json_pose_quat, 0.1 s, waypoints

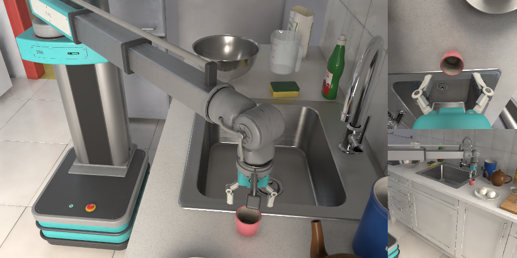R 785 732 994, 0 0 -100, 0 -100 0, 68. Camera 1299 672 1537, -81 -9 -57, -10 99 -1
{"arm": {"position": [0.785, 0.732, 0.994], "rotation": [0.000, 1.000, 0.000, -0.001], "gripper": 0.068}}

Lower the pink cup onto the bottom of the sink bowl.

{"arm": {"position": [0.785, 0.732, 0.977], "rotation": [0.000, 1.000, 0.000, 0.000]}}
